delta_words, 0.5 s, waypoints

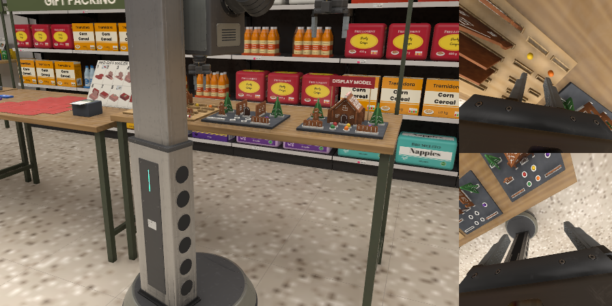R 366 37 1540, 0 100 0, 76 0 -65, 110. L -155 317 2111, 0 100 0, 100 0 -4, 34. Base. Camera 1285, 0 31 95, 100 0 0

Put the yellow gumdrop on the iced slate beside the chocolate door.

R right 0 tipaway 0 L left 22 down 55 away 22 cw 8 B500500500
